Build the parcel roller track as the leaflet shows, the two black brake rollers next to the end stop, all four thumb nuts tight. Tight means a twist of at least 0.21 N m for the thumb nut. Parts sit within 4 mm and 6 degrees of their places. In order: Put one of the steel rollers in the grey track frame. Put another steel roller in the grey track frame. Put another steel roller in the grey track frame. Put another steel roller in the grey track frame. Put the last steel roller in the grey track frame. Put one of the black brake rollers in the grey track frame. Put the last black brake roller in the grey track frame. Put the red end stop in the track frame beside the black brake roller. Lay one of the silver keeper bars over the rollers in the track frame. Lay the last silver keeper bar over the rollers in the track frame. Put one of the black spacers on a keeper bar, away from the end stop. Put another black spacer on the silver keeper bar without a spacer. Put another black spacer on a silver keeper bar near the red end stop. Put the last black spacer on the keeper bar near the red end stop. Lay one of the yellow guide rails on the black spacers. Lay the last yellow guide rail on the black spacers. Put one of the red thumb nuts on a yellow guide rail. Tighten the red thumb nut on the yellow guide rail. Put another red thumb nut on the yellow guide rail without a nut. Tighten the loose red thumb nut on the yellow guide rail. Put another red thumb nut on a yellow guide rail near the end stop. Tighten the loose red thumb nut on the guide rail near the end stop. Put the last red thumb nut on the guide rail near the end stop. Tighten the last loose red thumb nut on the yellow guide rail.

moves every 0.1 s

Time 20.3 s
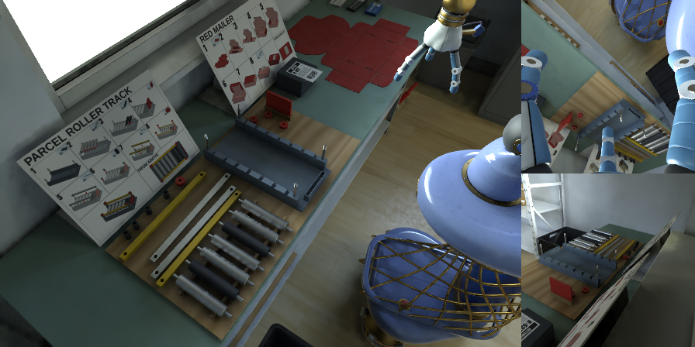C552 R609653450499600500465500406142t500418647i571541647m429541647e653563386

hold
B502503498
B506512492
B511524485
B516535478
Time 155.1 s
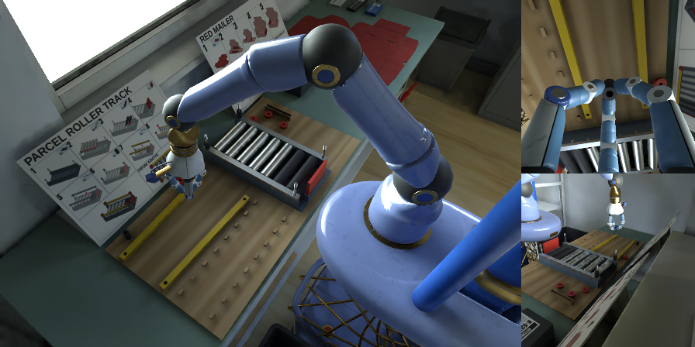C552 R454690380489599492473505596013t500487646i514509646m488508646e526583368

R559488510501488498500i494497497
R559490510501487497500i494496497
R559491510501487497500
R558492510501486498500i493496497m506497497
R558494509502485498500
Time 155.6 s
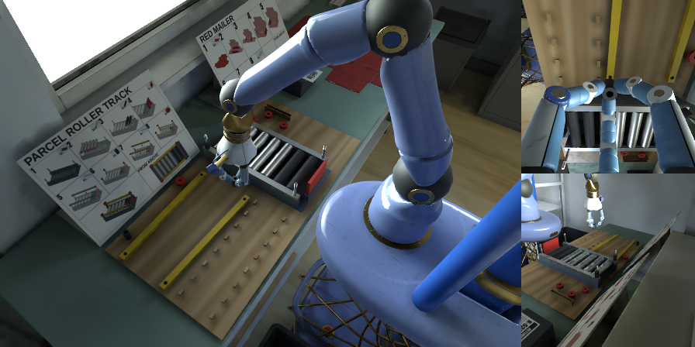C552 R484685385493599492452503588013t500487646i514508646m488508646e548570369

R559495509502485497500
R559497509501484497500
R559500510501483497500
R551504509501484497500
R539509506500487498500
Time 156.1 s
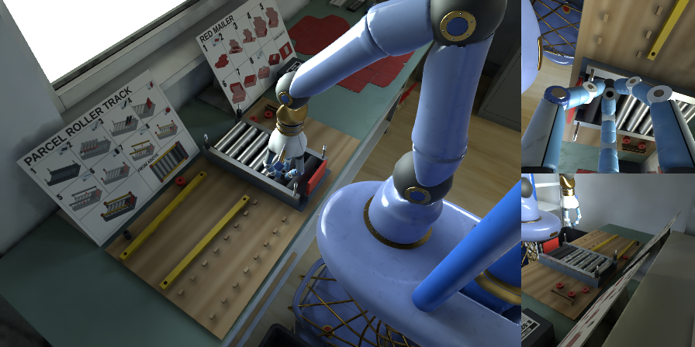C552 R515684390497600494429502571013t500487646i514508646m488508646e567564365

R524509504500491498500
R510505502
hold
hold
hold
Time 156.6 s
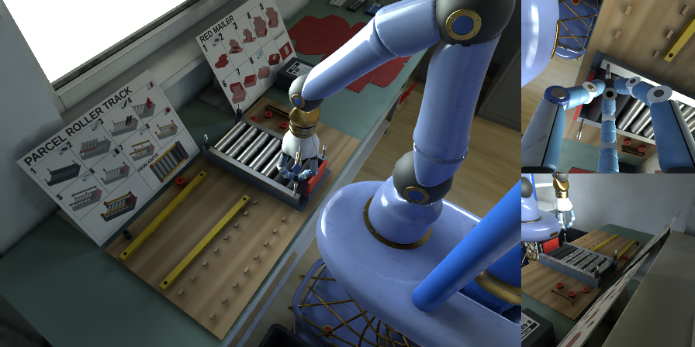C552 R521687391499600494424503565013t500487646i514508646m488508646e568564365

R501507501500500501500m506498497
R503513501499500502500
R502514500499500502500
R501512500
R501507500
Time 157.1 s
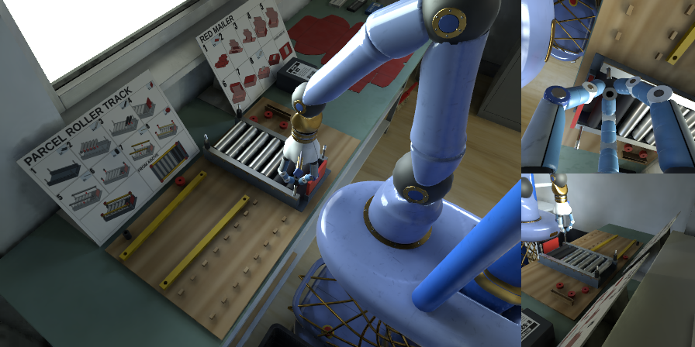C552 R521692391497600493424502565013t500487646i514508646m488508646e564565368

hold
Ri492496496m506498498
hold
R499501500
R499508500i493497497
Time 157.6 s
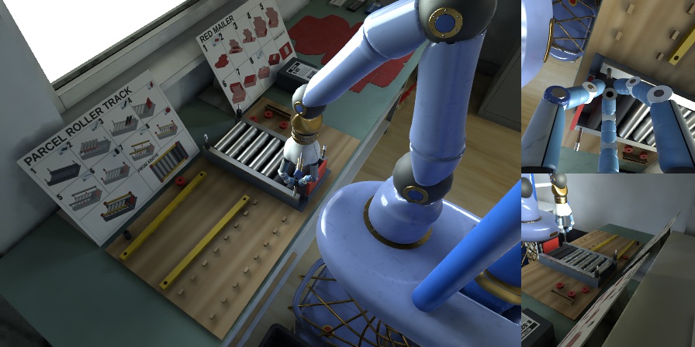C552 R521693391497600493424502565013t500487646i514508646m488508646e564565368

R500516500
R500520500t500503499m505498498
R500521500i494497497
R501519500500500501500m505499498
R501515500
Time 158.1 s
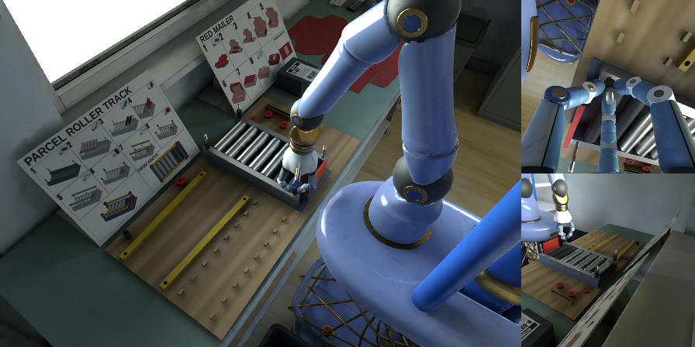C552 R521703391497600493424502565013t500487646i514509646m488508646e555568374

R501508500t500502499i495498498m504499498
hold
R500500500m503499498
hold
hold
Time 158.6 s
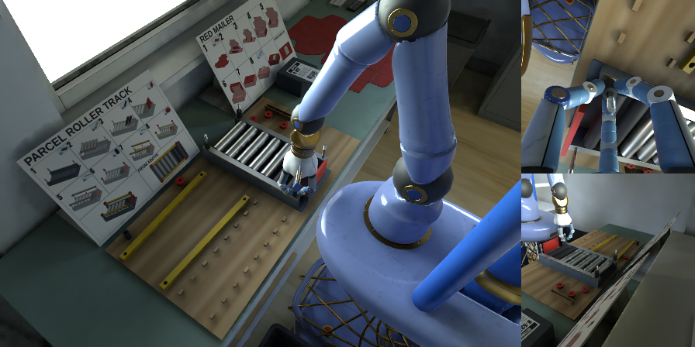C552 R522705391496600493424502565014t500487646i514509646m488508646e553569375

Ri493497497m505498499
Rt500501499i497498498m502499499
Rt500499500i501500500m501500500
Rm499501500
Rt500498500i501501500m498501500
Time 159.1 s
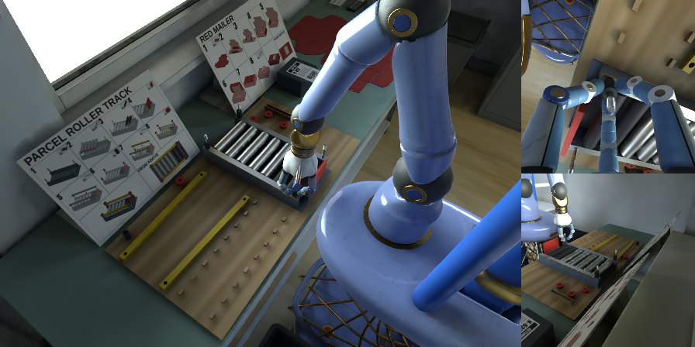C552 R522705391496600493424502565015t500486646i515509646m487508646e553569375

Rt500498500i502501500m498502500
Rt500497500i502502500m497502500
Rt500492500i506503500m494503500
Rt500492500i504502500
Ri503501500
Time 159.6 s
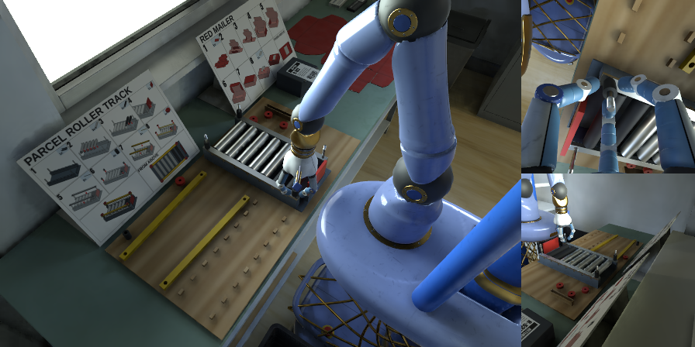C552 R522705391496600493424502565028t500478646i519512646m482511646e553569375

Rm498501500
Ri501500500
Rm499500500
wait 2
R500487500
R498474499
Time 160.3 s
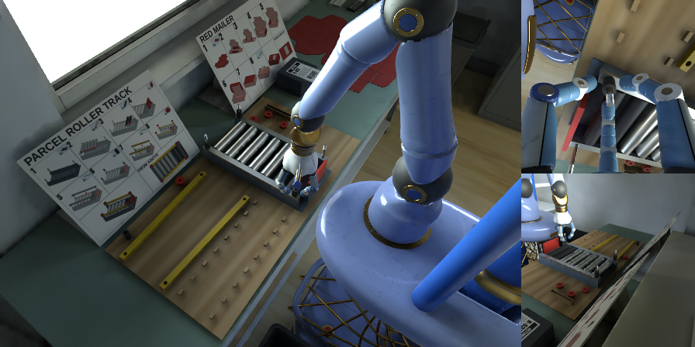C552 R521701391496600493424501565032t500476646i521512646m479512646e555568374

R490467497
R478469495
R460479491
R445489487500501499500
R438497485500504500500
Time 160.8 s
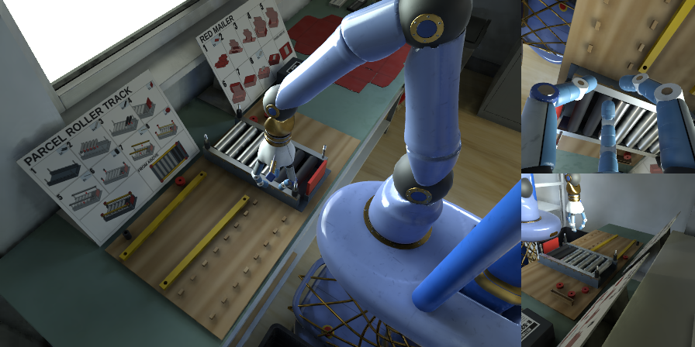C552 R502690386497600493425502566032t500476646i521512646m479512646e557567368

R437499485501508501500
R437501485501511502500
R437502485500513502500
R437504485500514502500
R437505485501515502500
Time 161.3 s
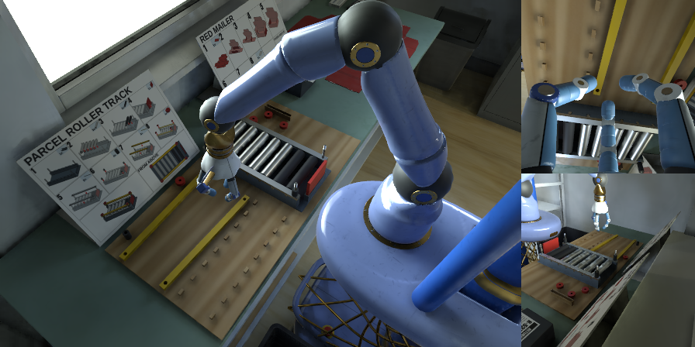C552 R470691378495600495440501580032t500476646i521512646m479512646e536575367

R437506485501516503500
R437507485500517503500
R437509486500517503500
R437511485500518503500
R438513485500518503500
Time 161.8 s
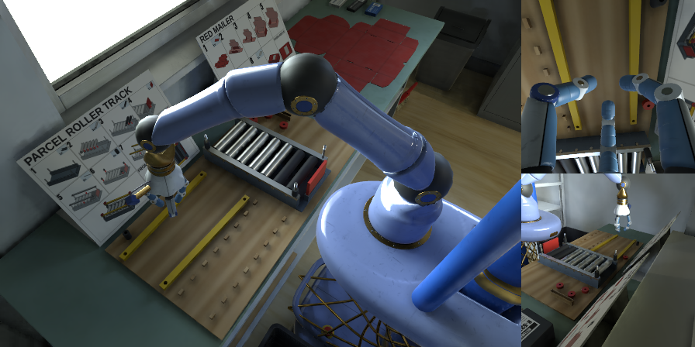C552 R437695370491600497468500595032t500476646i521512646m479512646e515592361

R439515486500519504500
R440519487500519504500
R443523488500519504500
R457525491500515504500
R473524494500509503500
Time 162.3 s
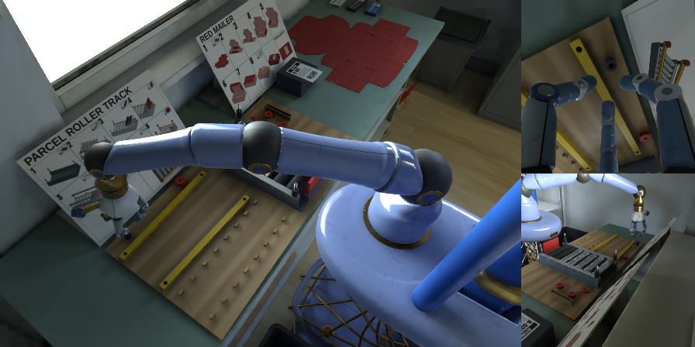C552 R410706364488599500498499600032t500476646i521512646m479512646e498625357

R487515498500504502500
R495507501
hold
hold
R498508500
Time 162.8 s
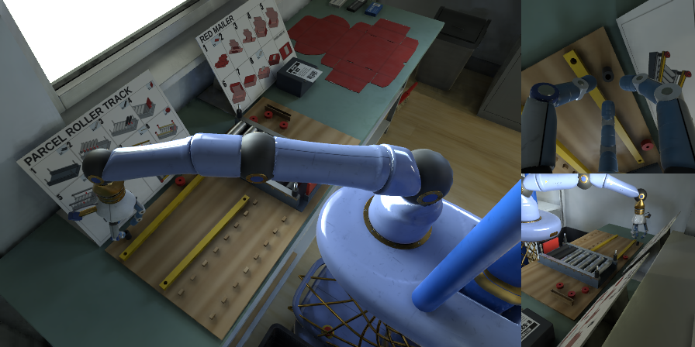C552 R408709364486599501500499600032t500476646i521512646m479512646e496632358

R498516500
R498521501
R497520501
R498516500
R498510500
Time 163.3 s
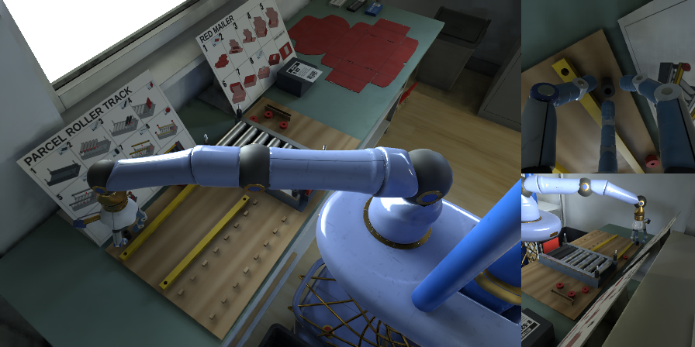C552 R407718364487599501500499600032t500476646i521512646m479512646e495642359

R499504500
hold
hold
hold
R500500500t500505500i496498500m504498500
Rt500510500i492495500
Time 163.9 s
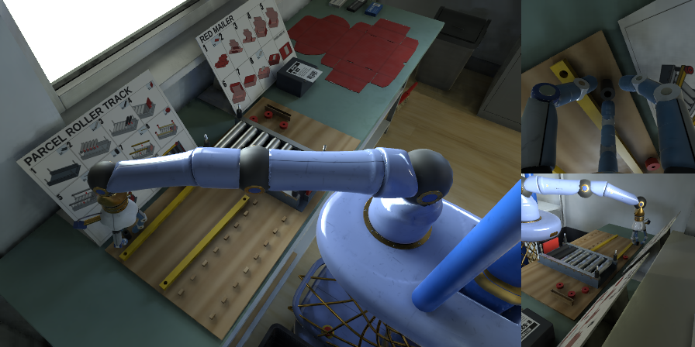C552 R406719364486599500500500600028t500478646i519511646m481511646e495643359

Rt500504500i497498500m504498500
Rt500504500i496498500m504497500
Rt500502500i497498500m504497500
Rm504498500
Rt500505498i494496497m506497497
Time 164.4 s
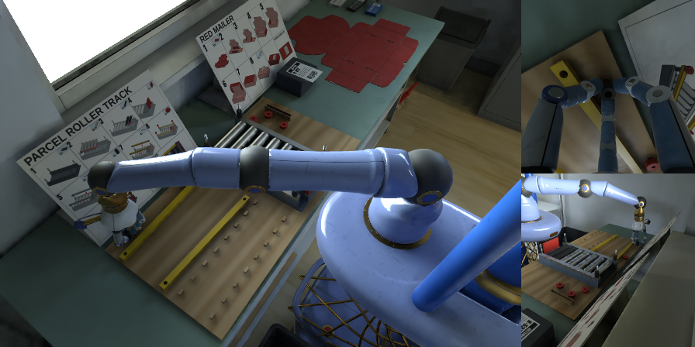C552 R406719364486599501500499600016t500484646i514508647m486508647e495643359

Rt500509495i488493493m512493493
R502494500t500509496
R504484501
R508477502t500510495i488493493m512493493
R513476505t500510495
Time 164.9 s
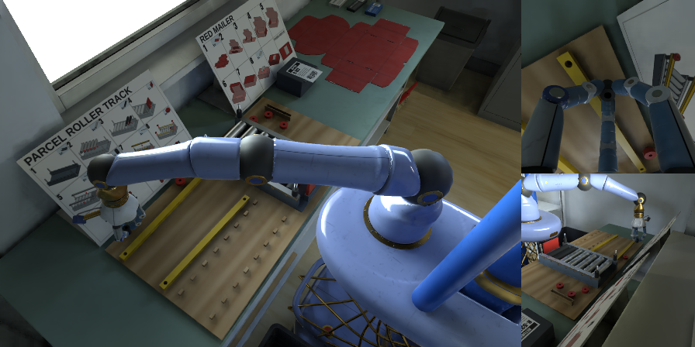C552 R409712365486599500500500600012t500486646i512507645m487507645e496634358

R513482505
R508491502i489495494
R502498500
hold
hold
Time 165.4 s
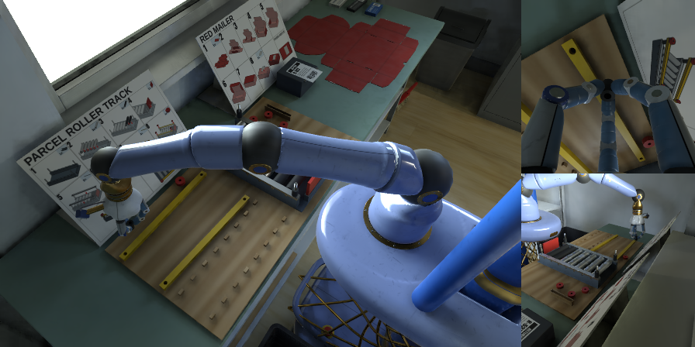C552 R411709366486599501500499600012t500486645i512506645m487508645e498625358

R509490504
R519480508
R533474514
R543475519
R550478522500501499500m512491493
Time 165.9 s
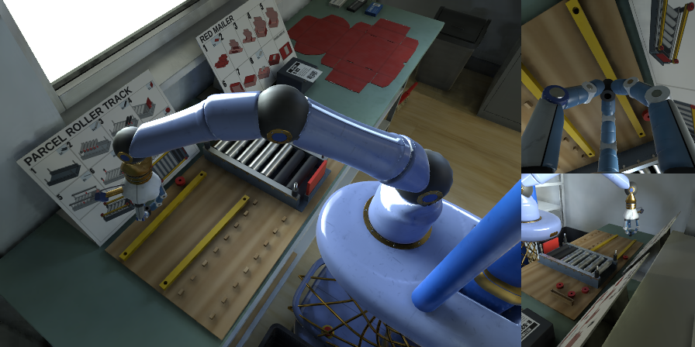C552 R426699372485599501500499600012t500486645i512506645m487508645e506605358

R552481523500502499500
R553484523499504499500
R553486523499507498500i489496495
R554488523499509497500
R554489523499510498500
